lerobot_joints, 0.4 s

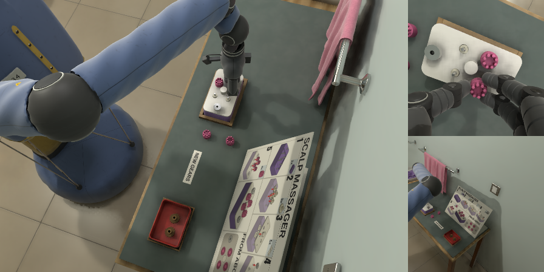R joints 118 -8 -108 85 -70 29 66, 688 288 101, 0 0 -100, -47 88 0, 13, tips 0 -18 176, 15 18 178, -15 16 177. Torso joints 480. Camera 942 -239 1114, -23 30 -93, 87 48 -5
{"j1.pos": 118.3, "j2.pos": -7.9, "j3.pos": -107.9, "j4.pos": 85.4, "j5.pos": -70.2, "j6.pos": 29.2, "j7.pos": 65.8, "grip.pos": 9, "thumb_x.pos": 0.0, "thumb_y.pos": -18.4, "thumb_z.pos": 176.1, "index_x.pos": 15.2, "index_y.pos": 17.8, "index_z.pos": 177.5, "middle_x.pos": -15.2, "middle_y.pos": 16.4, "middle_z.pos": 177.3, "t1.pos": 479.6}

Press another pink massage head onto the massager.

{"j1.pos": 118.0, "j2.pos": -7.9, "j3.pos": -108.0, "j4.pos": 85.4, "j5.pos": -70.1, "j6.pos": 28.9, "j7.pos": 65.8, "grip.pos": 0, "thumb_x.pos": 0.0, "thumb_y.pos": -12.1, "thumb_z.pos": 174.0, "index_x.pos": 15.2, "index_y.pos": 9.0, "index_z.pos": 174.6, "middle_x.pos": -15.2, "middle_y.pos": 13.2, "middle_z.pos": 176.1, "t1.pos": 479.6}
